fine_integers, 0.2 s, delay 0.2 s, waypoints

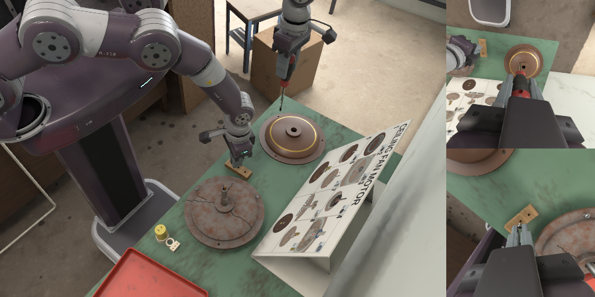R 351 174 52, -1 0 -100, 86 -50 -1, 8. L 361 370 271, 0 0 -100, 5 100 0, 33. Base. Camera 676 -288 865, -38 47 -80, 78 63 0
35148,17433,5158,-27206,-15636,89,797,36132,36992,27102,858,31394,-42,3323,0,0,0

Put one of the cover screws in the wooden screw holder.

35243,17321,4380,-27199,-15648,82,22,36071,37038,27066,886,31400,18,2340,-9,6,0
